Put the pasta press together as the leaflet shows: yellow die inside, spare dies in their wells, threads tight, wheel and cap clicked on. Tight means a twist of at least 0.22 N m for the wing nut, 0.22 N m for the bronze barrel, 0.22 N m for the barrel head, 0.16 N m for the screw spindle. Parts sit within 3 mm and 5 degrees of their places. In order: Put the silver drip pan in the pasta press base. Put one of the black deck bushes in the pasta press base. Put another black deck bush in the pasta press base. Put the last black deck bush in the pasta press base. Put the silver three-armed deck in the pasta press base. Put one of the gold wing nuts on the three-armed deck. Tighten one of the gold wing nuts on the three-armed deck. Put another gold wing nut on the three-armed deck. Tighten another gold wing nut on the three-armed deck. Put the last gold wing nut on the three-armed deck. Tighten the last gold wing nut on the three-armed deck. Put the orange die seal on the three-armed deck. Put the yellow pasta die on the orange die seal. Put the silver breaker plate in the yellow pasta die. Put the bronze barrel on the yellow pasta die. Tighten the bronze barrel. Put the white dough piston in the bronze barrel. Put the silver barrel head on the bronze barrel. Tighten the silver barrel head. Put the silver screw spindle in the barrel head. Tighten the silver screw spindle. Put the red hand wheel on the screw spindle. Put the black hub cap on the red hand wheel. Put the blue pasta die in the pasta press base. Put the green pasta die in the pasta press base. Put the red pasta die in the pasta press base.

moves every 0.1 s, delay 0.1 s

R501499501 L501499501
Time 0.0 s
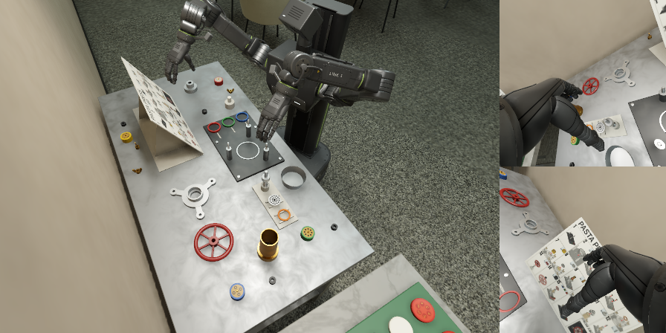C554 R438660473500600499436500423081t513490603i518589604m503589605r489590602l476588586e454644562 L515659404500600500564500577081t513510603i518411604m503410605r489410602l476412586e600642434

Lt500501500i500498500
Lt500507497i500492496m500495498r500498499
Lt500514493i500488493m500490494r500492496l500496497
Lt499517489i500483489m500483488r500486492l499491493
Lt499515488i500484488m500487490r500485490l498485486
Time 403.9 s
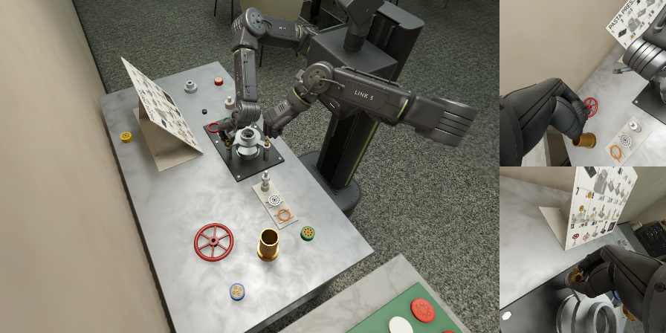C554 R479702429505600493423509564009t511527604i520550605m505547604r491536547l482535542e500622484 L516647386499600500596501528000t518463567i515460605m505464563r492466556l481468550e608613363

R500499497500521500500
R500499497500516500500
R500499498499510501500
hold
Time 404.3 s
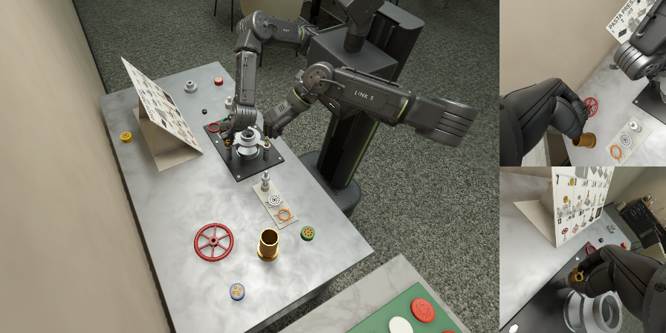C554 R480702429503600492441508580009t512528604i520551605m505547604r491536547l482535542e504621478 L516647386499600500596501528000t518463567i515460605m505464563r492466556l481468550e608613363

R499500498t508514495i498489496
R499500498500501500500
hold
hold
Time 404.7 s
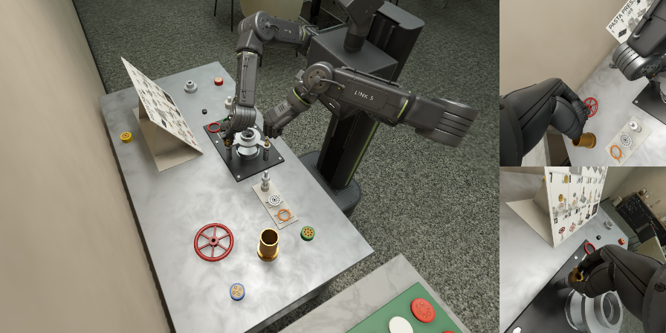C554 R480702429502600492445508583009t512528604i520551605m505547604r491536547l482535542e505620477 L516647386499600500596501528000t518463567i515460605m505464563r492466556l481468550e608613363

Re504499497
hold
R500499499
hold
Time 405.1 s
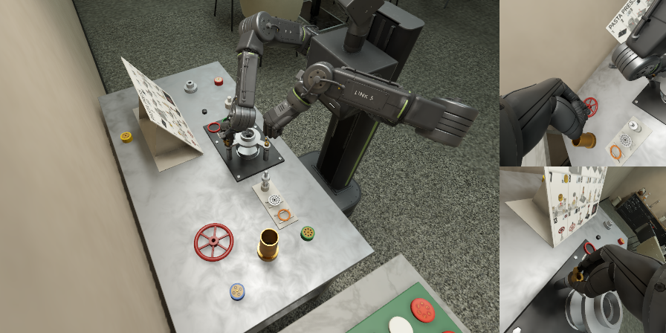C554 R480702429502600492445508583009t512528604i520551605m505547604r491536547l482535542e506620477 L516647386499600500596501528000t518463567i515460605m505464563r492466556l481468550e608613363

hold
hold
hold
hold
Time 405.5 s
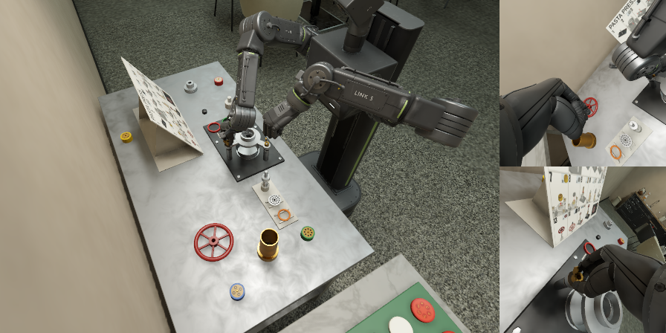C554 R480702429502600492445508583009t513528604i520551605m505547604r491536547l482535542e506620477 L516647385499600500596501528000t518463567i515460605m505464563r492466556l481468550e608613363

hold
R499498499t506514495
R499497499
hold
hold
R500500501
R500500500
hold
R500499499
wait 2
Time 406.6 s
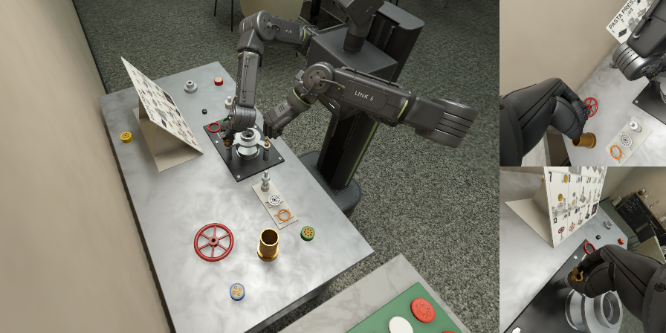C554 R480702429502600492445508583009t513527604i520551605m505546604r491536547l482535542e506619477 L516647385499600500596501528000t518463567i515460605m505464563r492466556l481468550e608613363

R500500501t505514496
hold
hold
hold
R500499501
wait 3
Rt504514495i498490497m500496498
Rt502507498i499495499m500498499
R500500501t500499500i500501500m500501500
hold
Rt500498500i500502500m500502500
Rt501498500i500502500m500502500
Rt501497500i500503500m500504500
Rt501492500i500508500m500513501r500500501l500499503
